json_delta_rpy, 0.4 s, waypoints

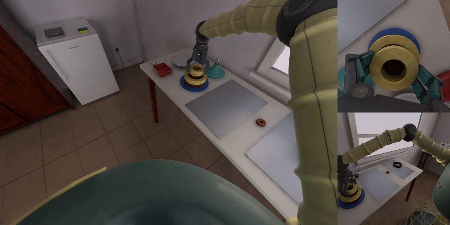R 863 214 103, 0 0 -100, -20 98 0, 98. Camera 117 34 602, 55 28 -79, 46 -89 0

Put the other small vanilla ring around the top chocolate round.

{"arm": {"position": {"x": -0.3, "y": -0.6, "z": -19.8}, "grip": 0.79}}
